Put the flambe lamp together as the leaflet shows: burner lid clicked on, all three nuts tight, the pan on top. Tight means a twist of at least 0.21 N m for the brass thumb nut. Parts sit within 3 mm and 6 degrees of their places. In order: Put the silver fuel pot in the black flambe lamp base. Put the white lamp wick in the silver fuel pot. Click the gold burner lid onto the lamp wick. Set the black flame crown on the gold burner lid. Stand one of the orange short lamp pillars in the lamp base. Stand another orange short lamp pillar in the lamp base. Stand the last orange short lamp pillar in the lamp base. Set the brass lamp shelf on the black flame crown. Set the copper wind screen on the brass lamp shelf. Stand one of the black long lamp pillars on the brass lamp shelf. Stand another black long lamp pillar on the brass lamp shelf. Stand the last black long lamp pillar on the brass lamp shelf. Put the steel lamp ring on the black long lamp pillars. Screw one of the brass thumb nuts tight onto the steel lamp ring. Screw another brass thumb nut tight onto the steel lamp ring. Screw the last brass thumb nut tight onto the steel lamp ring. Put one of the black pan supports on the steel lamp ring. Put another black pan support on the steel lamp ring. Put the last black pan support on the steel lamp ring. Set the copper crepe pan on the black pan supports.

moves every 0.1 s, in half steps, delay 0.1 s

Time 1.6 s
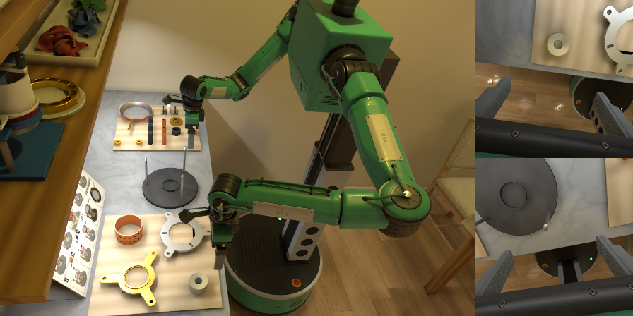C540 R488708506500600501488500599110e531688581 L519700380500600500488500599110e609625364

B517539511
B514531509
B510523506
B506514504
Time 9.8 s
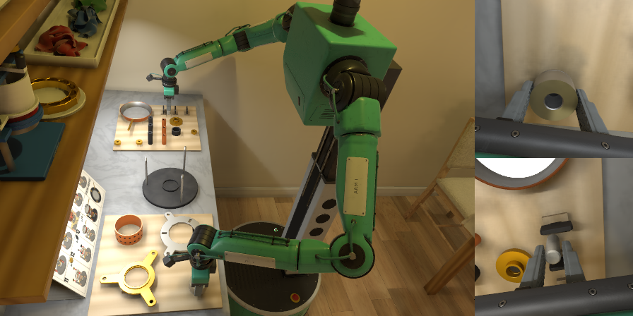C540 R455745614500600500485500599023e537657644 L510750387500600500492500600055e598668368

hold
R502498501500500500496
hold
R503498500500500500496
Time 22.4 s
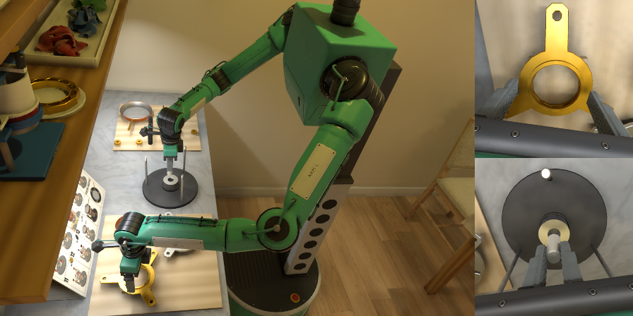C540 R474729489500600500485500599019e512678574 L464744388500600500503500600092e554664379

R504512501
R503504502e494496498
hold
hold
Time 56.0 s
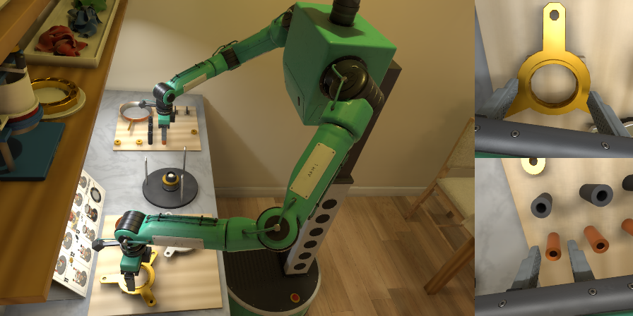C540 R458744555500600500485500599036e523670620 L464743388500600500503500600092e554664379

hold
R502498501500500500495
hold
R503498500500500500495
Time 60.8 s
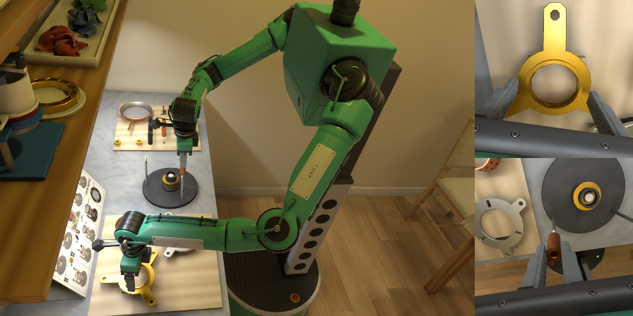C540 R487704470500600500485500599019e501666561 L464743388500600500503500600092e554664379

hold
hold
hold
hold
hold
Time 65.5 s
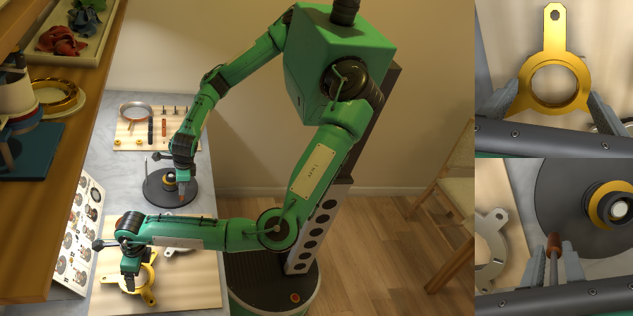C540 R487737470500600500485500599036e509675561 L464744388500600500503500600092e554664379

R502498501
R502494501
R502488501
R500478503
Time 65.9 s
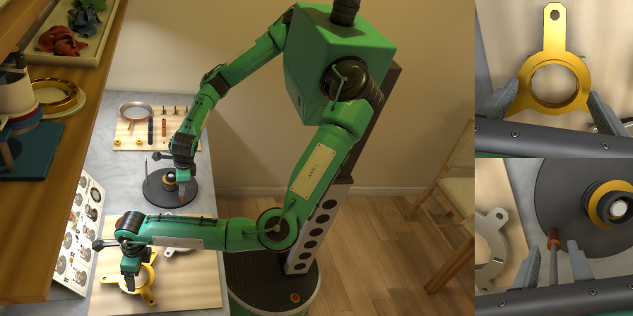C540 R487736470500600500485500599036e509675561 L464744388500600500503500600092e554664379

R502464504
R502450504
R500436503
R500422503
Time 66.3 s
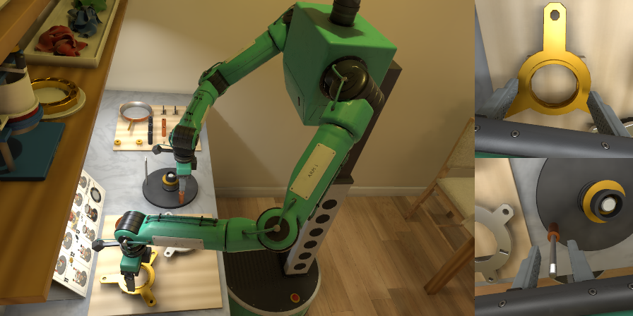C540 R487726470500600500485500599036e506672562 L464743388500600500503500600092e554664379

R503414502
R496422519e474472511
R484444548
R474468573
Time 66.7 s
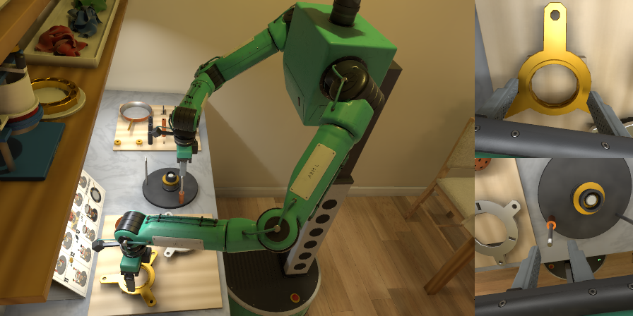C540 R486710475499600500485500599036e502667566 L464744388500600500503500600092e554665379

R471490583
R470500587
R469502589
R469500589
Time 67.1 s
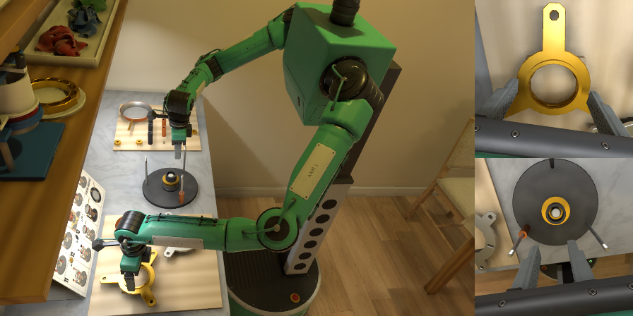C540 R479709493500600500485500599036e502666583 L464743388500600500503500600092e554664379

R472498589e504482575
R471500590
R471500590
R473502590
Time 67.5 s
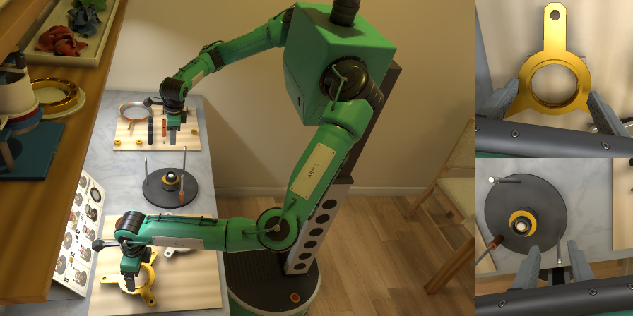C540 R472710513500600500485500599036e504663600 L464744388500600500503500600092e554664379

R475500588
R474500585
R471502580
R471506583
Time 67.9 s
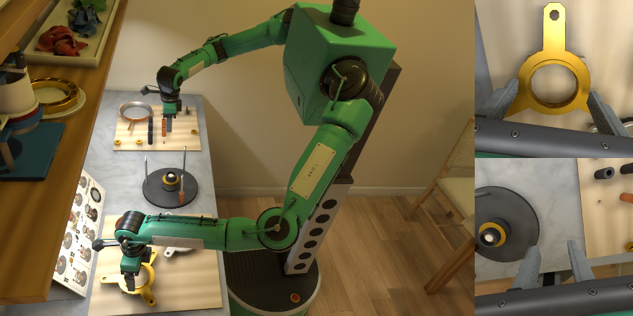C540 R465710531500600500485500599036e509659614 L464743388500600500503500600092e554664379

R471508586e518476553
R473514587
R477522585
R483534580
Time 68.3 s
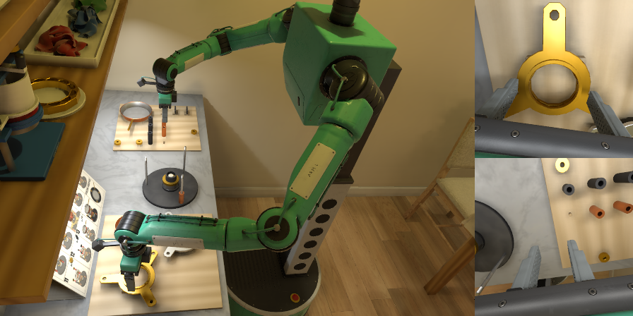C540 R459714550500600500485500599036e514655626 L464743388500600500503500600092e554664379

R489544576
R493556570
R495562561
R496564546
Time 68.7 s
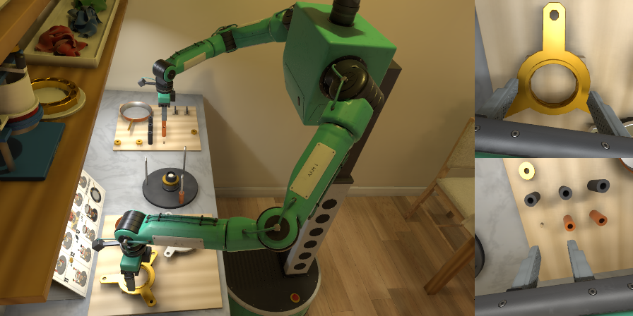C540 R457726565500600500485500599036e520655632 L464743388500600500503500600092e554664379

R498562533
R499554519
R501544508e498512489
R502534501
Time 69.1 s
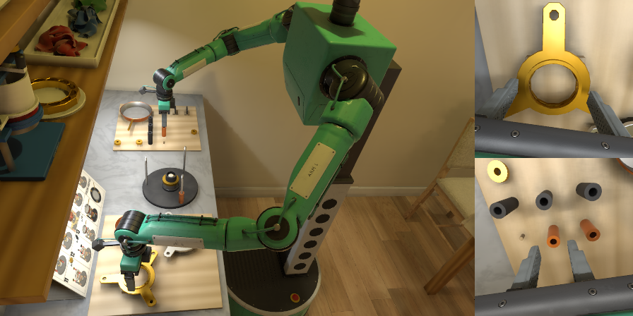C540 R456739570500600500485500599036e522658631 L464743388500600500503500600092e554664379

R503528500
R503524500
R502516501
R502510501
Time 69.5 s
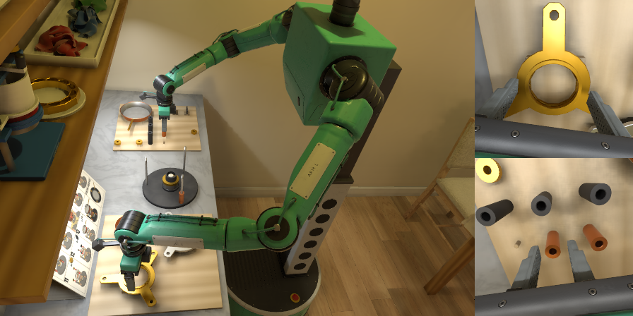C540 R456744570500600500485500599036e522660630 L464743388500600500503500600092e554665379

hold
hold
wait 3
R501498498
hold
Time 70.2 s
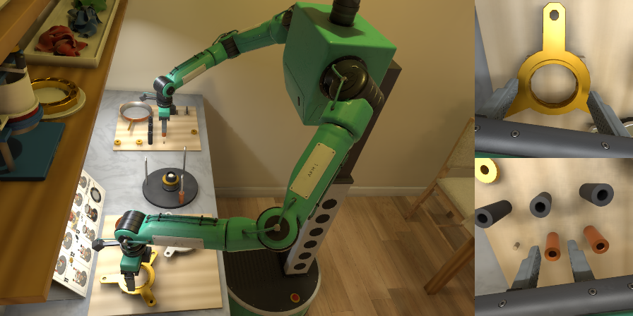C540 R456744570500600500485500599036e522661629 L464743388500600500503500600092e554665379

hold
R503498500
hold
R503498500500500500495
hold
R502498501500500500495
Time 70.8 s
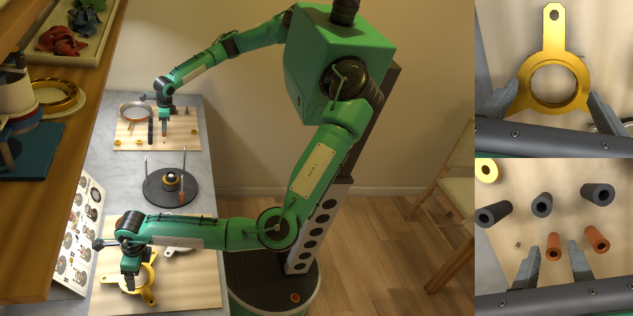C540 R456744569500600500485500599031e522661629 L464743388500600500503500600092e554665379

hold
R503498500500500500495
hold
R503498500499500502495
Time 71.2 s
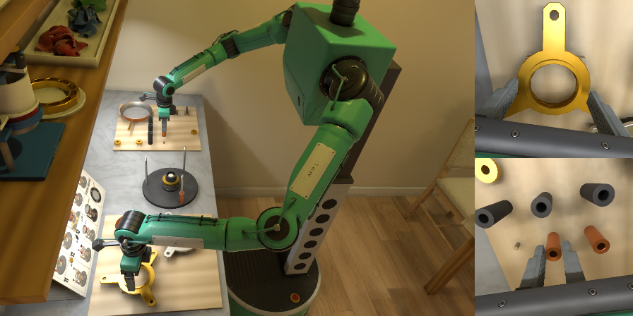C540 R456744569500600500485500599022e522661629 L464743388500600500503500600092e554665379

hold
R502498501500500500495
hold
R500500500500500500495
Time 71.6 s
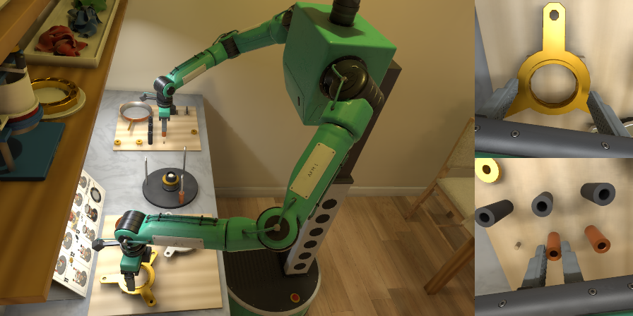C540 R456744569500600500485500599019e522661629 L464743388500600500503500600092e554665379

hold
hold
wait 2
R503492500
R504484501
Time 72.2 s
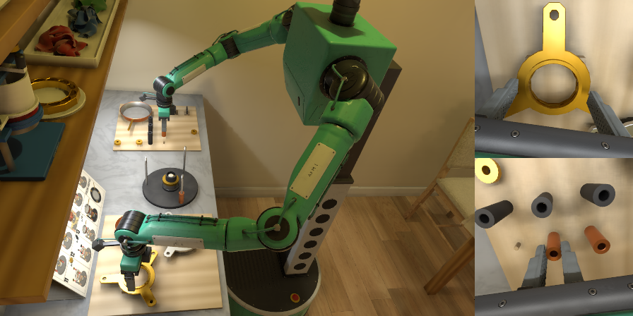C540 R456744569500600500485500599019e522661629 L464743388500600500503500600092e554665379

R503470502
R500456503
R502440501
R503430502
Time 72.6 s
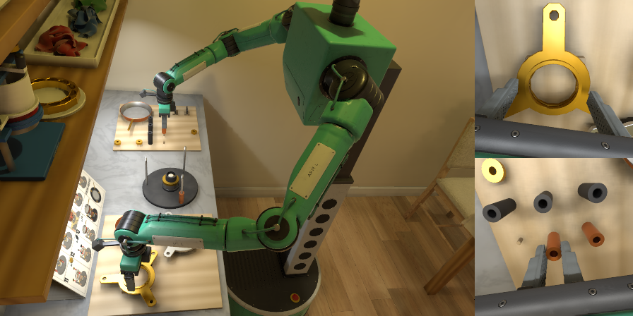C540 R456737569500600500485500599019e522657632 L464743388500600500503500600092e554665379

R502420501
R504414495e486468512
R501408488
R499408477
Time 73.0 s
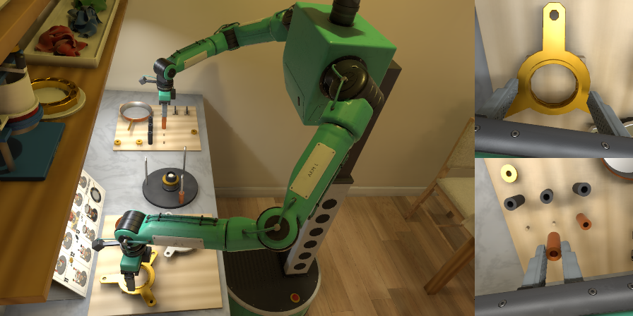C540 R456717568499600500485500599019e521650636 L464743388500600500503500600092e554665379

R499418462
R499434444
R498452426
R499468414
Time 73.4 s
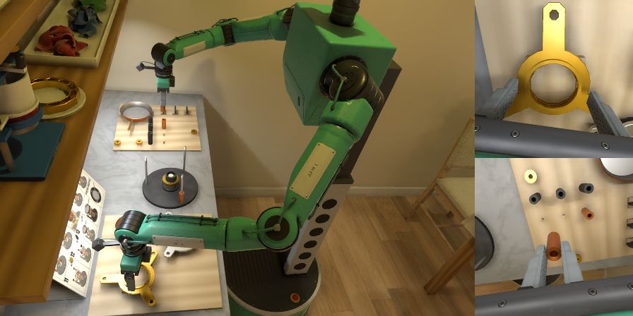C540 R456703559500600500485500599019e514649630 L464743388500600500503500600092e554665379

R501484408
R501496408e458514429
R499500410
R498500409
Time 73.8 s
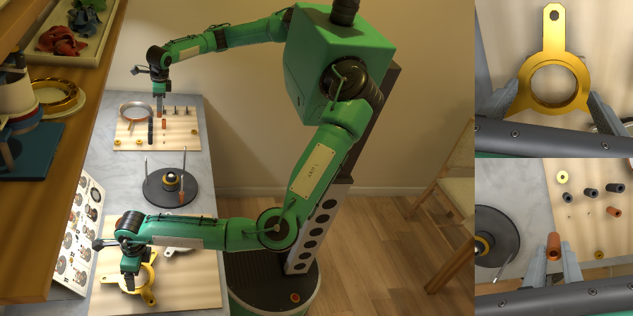C540 R455700539500600500485500599019e505652615 L464743388500600500503500600092e554664379

R497500410
R498498412
R498498412
R497498410
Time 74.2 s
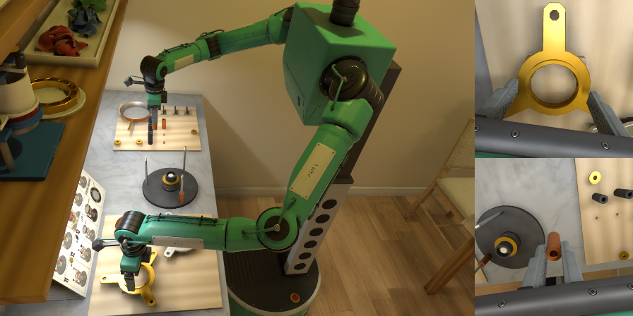C540 R454701519500600500485500599019e498655598 L464743388500600500503500600092e554664379

R498500412
R499500414e478494419
R499498424
R499496437
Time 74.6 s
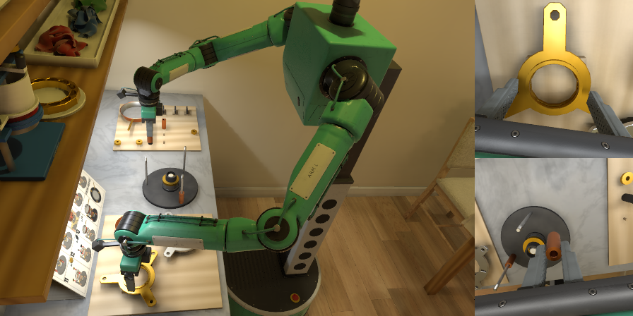C540 R453701499500600500485500599019e494655581 L464744388500600500503500600092e554664379

R501504451
R502508464
R501512478
R502516491
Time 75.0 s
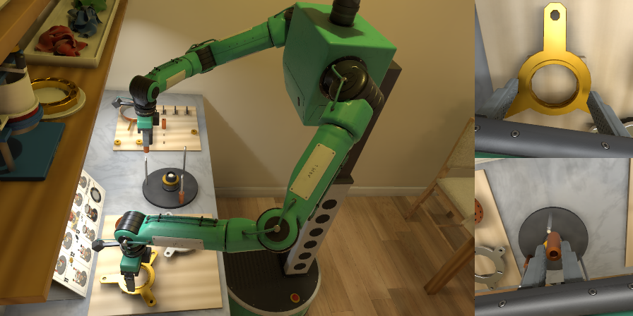C540 R453703489500600500485500599019e494655573 L464744388500600500503500600092e554664379

R503516500
R503512502
hold
R503500502
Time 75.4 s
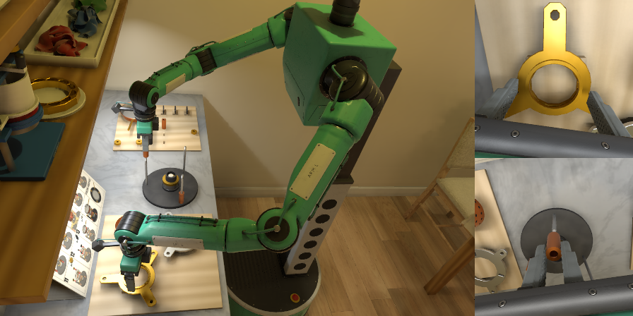C540 R453706488500600500485500599019e494656572 L464743388500600500503500600092e554664379

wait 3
R502498504
hold
R502498504
R502498504
hold
hold
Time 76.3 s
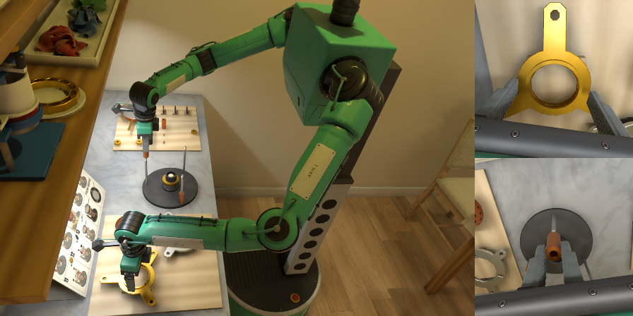C540 R453706488500600500485500599019e494656572 L464744388500600500503500600092e554664379

hold
R500500503
R500502503
R500504503
R500504503
hold
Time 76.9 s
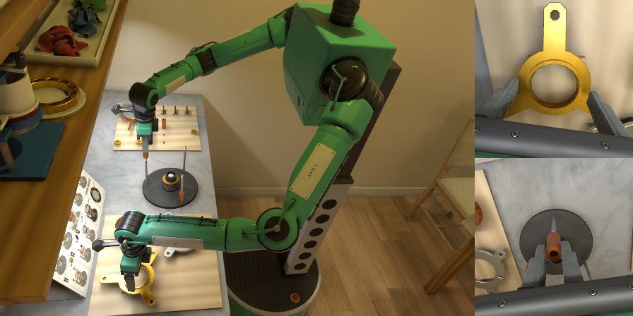C540 R452708488500600500485500599019e494657572 L464744388500600500503500600092e554664379

R503504502
R503506502
R503508502
R502508501
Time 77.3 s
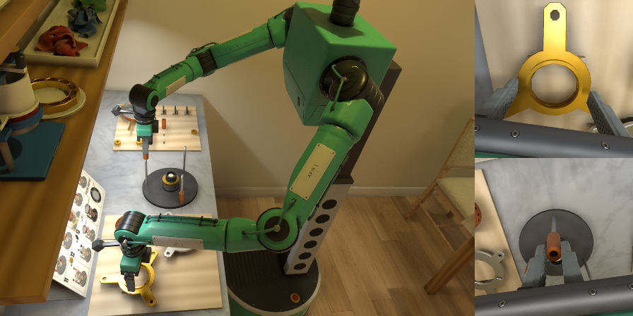C540 R452709488500600500485500599019e495657572 L464744388500600500503500600092e554664379

R500508503
R500510503
R502514504
R503516502
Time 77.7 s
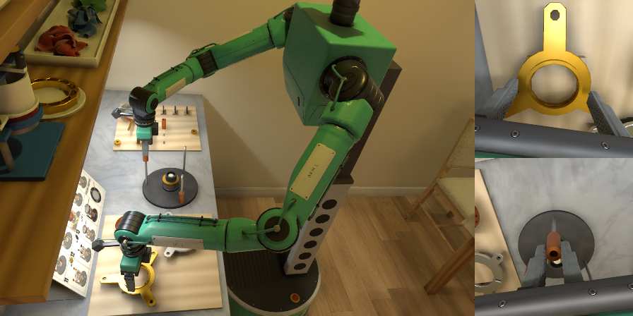C540 R452712488500600500485500599019e496658572 L464744388500600500503500600092e554664379

R502520501
R502524501
R503528502
R503530502
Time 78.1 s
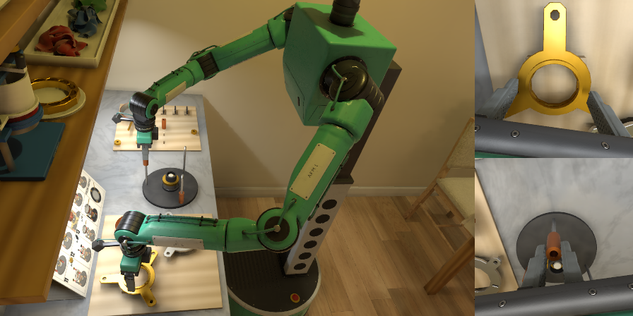C540 R452719488500600500485500599019e497661571 L464744388500600500503500600092e554664379

R503530502
R502532504
R502534504e504504491
R502532504
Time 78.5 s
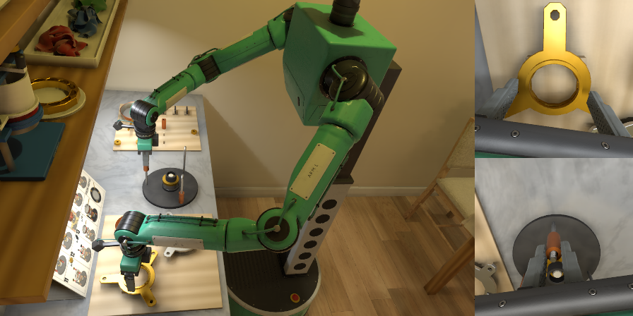C540 R452726488500600500485500599019e498663570 L464743388500600500503500600092e554664379

R500530503
R500530503
R503526502
R503524502
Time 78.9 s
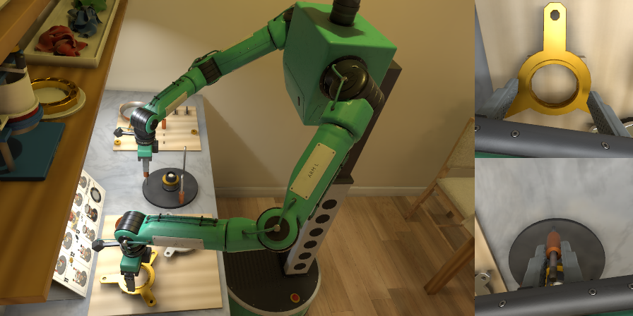C540 R452733488500600500485500599019e500665568 L464744388500600500503500600092e554664379

R502520504
R500516503
R500512503
R503506502
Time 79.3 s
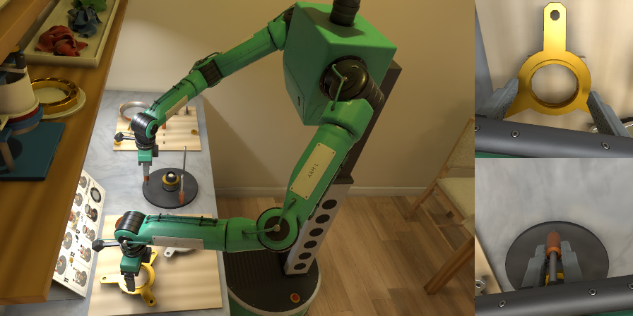C540 R452737488500600500485500599019e501666567 L464744388500600500503500600092e554664379

R503502502
hold
hold
hold
R502498504500500500517
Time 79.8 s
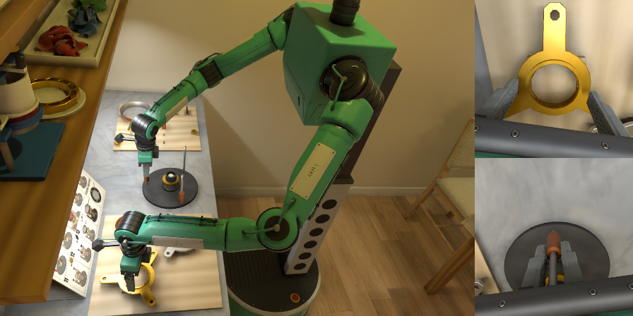C540 R452737488500600500485500599019e501666567 L464744388500600500503500600092e554664379

hold
hold
R502498501
R502494501
